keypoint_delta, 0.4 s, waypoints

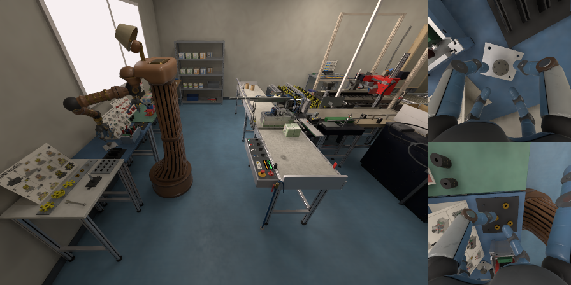R -1032 903 2030, 0 100 0, 66 0 -75, 26, tips 0 -23 179, 146 0 158, 0 22 178, -146 0 158. L -1191 981 1473, 0 100 0, 28 0 -96, 79, tips 0 54 179, 46 0 179, 0 -45 179, -44 0 179. Base. Camera 1101, 0 58 82, 100 0 0

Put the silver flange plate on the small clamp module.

R500500500t500500500i499500501r500500500 L500529500492501528508501471t500487498i488500497m500513496r512500497 B500500500
